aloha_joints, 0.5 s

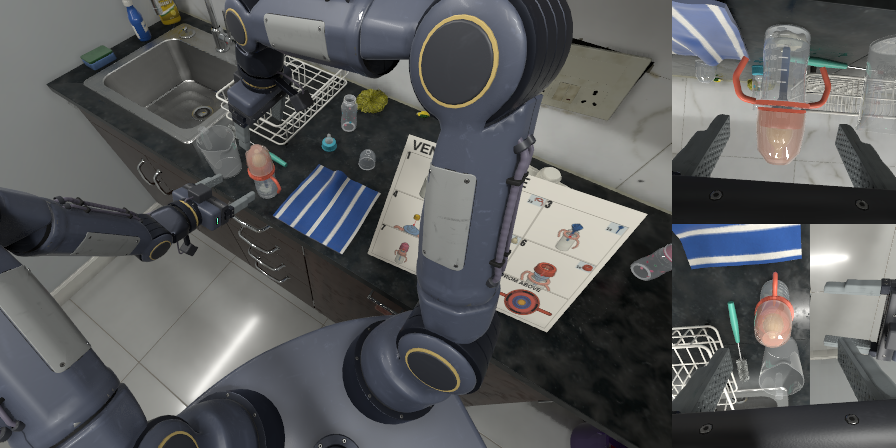R joints -28 30 -11 82 -12 62 -12, 536 -80 276, 21 13 -97, -56 83 -1, 88. L joints -5 49 -8 111 -64 -45 12, 547 16 119, 54 -75 -37, 81 58 0, 88. Torso joints 578. Base. Head -23 59. Camera 36 -26 716, 47 -20 -86, -39 -92 0
[-0.089, 0.849, -0.133, 1.932, -1.116, -0.787, 0.215, 0.80, -0.494, 0.525, -0.190, 1.427, -0.201, 1.075, -0.207, 0.80, 0.578, 0.000, 0.000, 0.000, -0.398, 1.029]

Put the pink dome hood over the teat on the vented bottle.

[-0.080, 0.789, -0.135, 1.967, -1.163, -0.780, 0.253, 0.80, -0.494, 0.526, -0.190, 1.425, -0.200, 1.076, -0.208, 0.80, 0.578, 0.000, 0.000, 0.000, -0.396, 1.028]
